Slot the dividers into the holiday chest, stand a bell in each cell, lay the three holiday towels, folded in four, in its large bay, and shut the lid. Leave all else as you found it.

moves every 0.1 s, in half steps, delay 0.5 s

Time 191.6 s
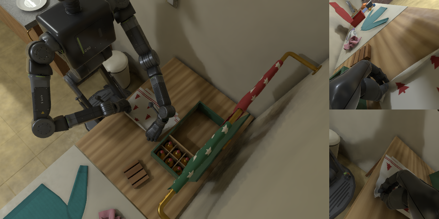C565 R459815391499600500565501576000t513547621i522557625m504557625r487555622l472557610e379745338 L504814352500600501565499576000t516455621i521441625m504443624r488445622l472442609e498746439

R500496500t500496500i501505500m500506501r500506500l500506500 Lt500505500i500495500m500495500r500494500l500494500
R500494500t500494500i500507500m500507501r500507500l500508500 L501494502t500507500i500492500m500493500r500492500l500493500
Rt500496500i500504500m500504500r500505500l500505500 L501492502t500506500i500494500r500494500
R499494503t500494500i500506500m500505500r500506500l500506499 L501492502t500506500i500494500m500494500r500494500l500494500e512494505
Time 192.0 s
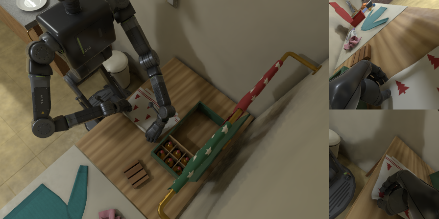C565 R459815391499600500565501576018t515530625i521563626m504562625r488562622l473564610e379745338 L504814352500600501565499576016t515469624i521438625m504438625r488438622l472436609e498746439

R499494503i500504500 L499494503e512494505
Rl500503500
hold
R499498503 L499498503
hold
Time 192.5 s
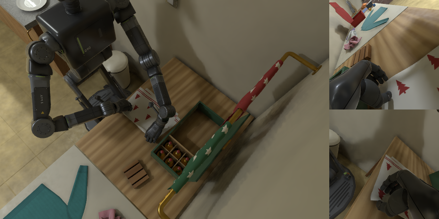C565 R459814391499600500565501576027t515526625i521568625m504568625r488569622l473571610e379745337 L504814352500600501565499576029t515475624i521432625m504431625r488431622l472429609e499746439

hold
hold
R500498504
hold
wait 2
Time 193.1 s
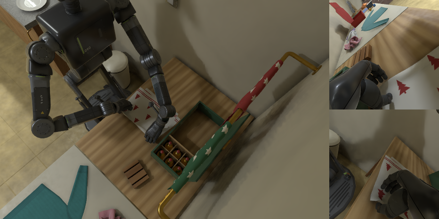C565 R459814391499600500565501576035t515522625i521572625m504572626r488573622l473574609e379745337 L504813352500600501565499576035t514478624i521428625m504428625r488427622l472425609e500745439

R501476502 L497474504
R501454502 L498450505
R500438500498504501500 L502436512498498501500
R499436498498510501500t500499500i500501500m500502500r500501500l500502500 L507434521499494503500t500501500i500498500m500499500r500499500l501499500
R502446492500516500500 L515446535501486502500
R505460488500522500500i500501500 L519460547500478500500t501503500i500497500m500497500r500497500l500497500
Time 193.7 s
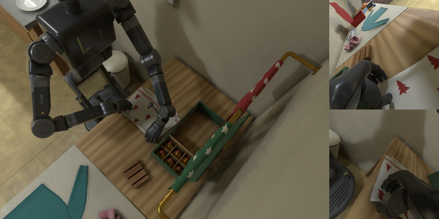C565 R459812391499600500565501576035t515522625i521572625m504572626r488573622l473574609e379744337 L504812352500600501565499576035t515478624i521428625m504428625r488427622l472425609e500746440

R507472485500528500500t500498500i500502500m500502500r500502500l500502500 L522474556500472500500
R511480483500530500500 L524480560500470500500t500503500i500498500m500497500r500497500l500497500
R510484481500532500500t500497500i500503500m500503500r500503500l500503500 L528484560501468502500
R512482480498532501500m500501500l500501500 L528484560501468502500t500503500i500497500m500497500r500497500l500497500
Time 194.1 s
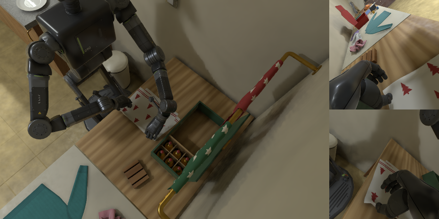C565 R459800390499600499570501571037t515521625i521573625m504573626r488573622l473576610e377741335 L506799355500600500561500579037t514479624i521427625m504427625r488427622l473425609e506747448

R512482480500530500500t500496500i500503500m500503500r500503500l500503500 L529486562500470500500
R512484480500530500500t500498500i500501500m500501500r500501500l500501500 L527486563500470500500t500503500i500497500m500498500r500498500l500498500
R513488482500532500500t500497500i500503500m500503500r500503500l500503500 L522486561500468500500m500498500r500498500l500498500
R516490484500532500500 L517488557500470500500
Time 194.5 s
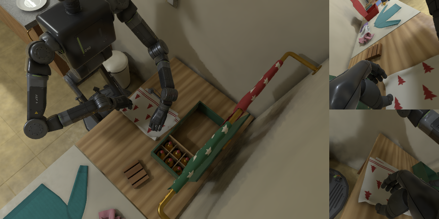C565 R461796386499600500584501555041t515519625i521575626m504575626r488575622l473578610e374741335 L511795367500600500543500590043t515482624i521424625m504424625r487423622l473421610e511751464

R524494485498530501500 L512494555500470500500
R530498484498530501500 L507500551500470500500
R538500486499532498500e528520514 L503504551501468502500
R541502487499532498500e532522517 L501504552503468501500
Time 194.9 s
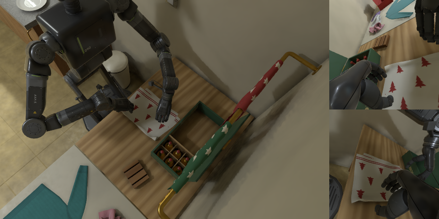C565 R463793381498600500594501535046t515516625i521577626m504578626r488578622l472580610e373742336 L517792379500600500521500598048t515485624i522421625m504421625r487421622l472419610e512754479

R541504487500530500500 L499504553502470499500
R541504487500530500500 L498504551500470500500
R542504486497532499500 L498504551500468500500
R541504487497530499500 L497502549500470500500
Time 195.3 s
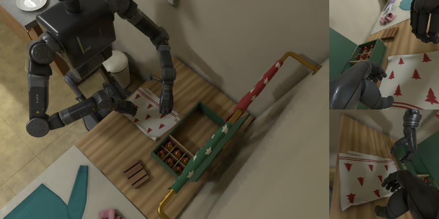C565 R469792378498600501599502512050t514515625i521579626m504579626r488580622l472582610e376747339 L520792390499600500498500600049t515485624i522421625m504420625r487420622l472418610e510755492

R538502486500528500500 L498502547502472499500
R534500488500526500500 L499502539502476499500
R525500491500520500500 L498502530500480500500
R515500494499512498500 L500502521500486500500
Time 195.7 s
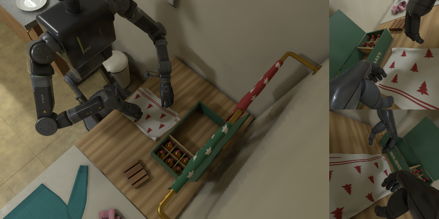C565 R477794375499600501599502490050t514515625i521579626m504579626r488580622l472582610e384752344 L520793401499600500476500597049t515485624i522421625m504420625r487420622l472418610e506757503

R507500496499506498500 L499502510
hold
hold
hold
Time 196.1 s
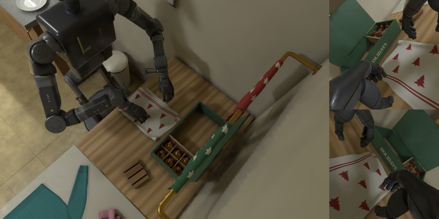C565 R484794373498600501596502472050t514515625i521579626m504579626r488580622l472582610e391755348 L520793410499600499458500591050t515485624i522421625m504420625r487420622l472418610e501758510

hold
hold
R497498499 L496500497
hold
R499500498
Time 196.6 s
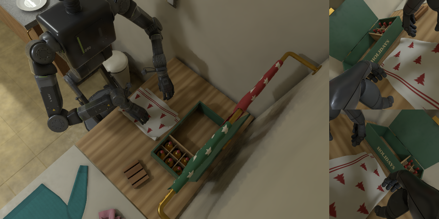C565 R485794372499600501595501469050t514515625i521579626m504579626r488580622l472582610e391756349 L521794411499600500456500590050t515485624i522421625m504420625r487420622l472418610e500758511

R499500498
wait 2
Le494506497
Le470524487
Le446540477
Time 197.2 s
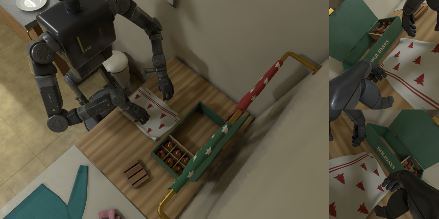C565 R485795372499600501595501469050t514515625i521579626m504579626r488580622l472582610e391756349 L520794411499600500456500590050t515485624i522421625m504420625r487420622l472418610e500759511

Le435544469
Le432542464
Le431538458
Le432534455
Le447524461
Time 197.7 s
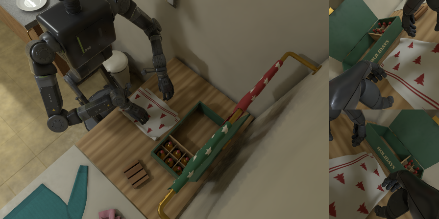C565 R485795372499600501595501469050t514515625i521579626m504579626r488580622l472582610e391756349 L520794411499600500456500590050t515485624i522421625m504420625r487420622l472418610e494763509

hold
hold
hold
R500508500500502500500t501499500l500501500 L494508497500498500500t500501500i499499500
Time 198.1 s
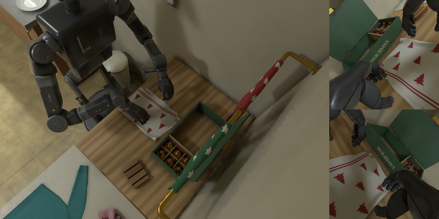C565 R485794372499600501595501469050t514515625i521579626m504579626r488580622l472582610e391756349 L520794411499600499456500590050t515485624i522421625m504420625r487420622l472418610e480771501

R498520501500506500500t501498500i500502500m500501500r500502500l500502500 L486520492500494500500t500502500i499498500m500499500r500499500l500499500
R496534500500508500500 L481532485502492499500
R496542500500508500500t500498500m500502500 L479538482502492499500t500502500i500498500m500498500r500498500l500498500
R496546500500508500500 L478544485500492500500
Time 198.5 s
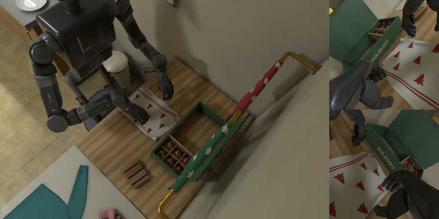C565 R485795372499600501595501469050t514515625i521579626m504579626r488580622l472582610e391756349 L520794411499600500456500590050t515485624i522421625m504420625r487420622l472418610e477773499

R498544501500506500500i500501500r500501500l500501500 L477548487500492500500e473504501
R496546502500506500500t500499500 L481548490500492500500e481502503
R497546499500506500500 L485546490500494500500e491500505
R497538499 L492536493e497500504
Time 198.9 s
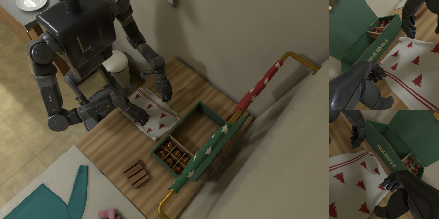C565 R485800372499600501594501465052t515513625i521581626m504580626r488581622l472584610e390758351 L518799409500600500452500588052t515487624i521419625m504420625r487419622l472417610e472774497

R501522497 L498522496e499500503
R502510499 L499512498
hold
hold
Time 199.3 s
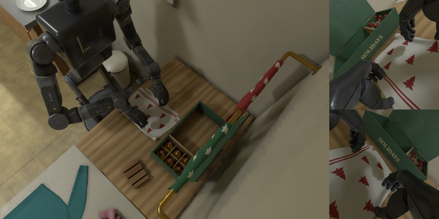C565 R484810372499600501592502461054t515512625i521582626m504581626r488582622l472585610e389761355 L513809406499600501447499585054t515488624i521418625m504418625r487418622l472416610e468775497

hold
hold
hold
L503498501
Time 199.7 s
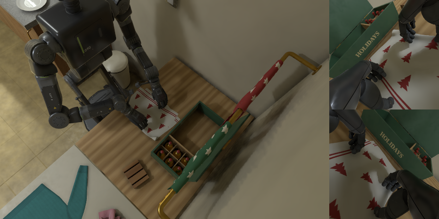C565 R484814372499600501592502460055t515512625i521582626m504581626r488582622l472585610e388762356 L513814406500600501447499585054t515488624i521418625m504418625r487418622l472416610e468775498

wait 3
R500502500 L500500500
R500504500 L500502500
R498506501 L500506500
R498506501 L500508500
